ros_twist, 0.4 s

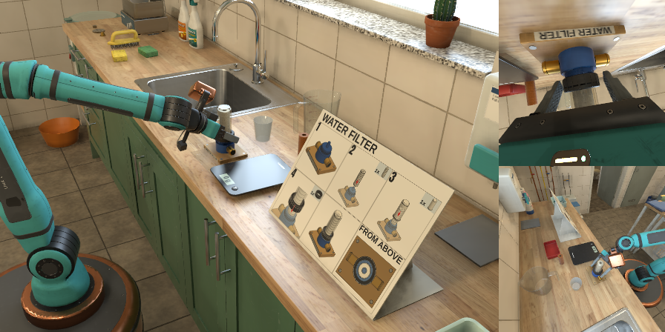R 611 -137 61, 80 15 -58, -19 98 0, 76. Base. Camera -83 -1381 771, 46 73 -50, 85 -53 0

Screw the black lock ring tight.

twist: {linear: {x: -0.002, y: 0.002, z: -0.001}, angular: {x: -0.01, y: 0.00, z: 0.68}}
gripper: {position: 0.076}
cmd_vel: {linear: {x: 0.000, y: 0.000}, angular: {z: 0.000}}
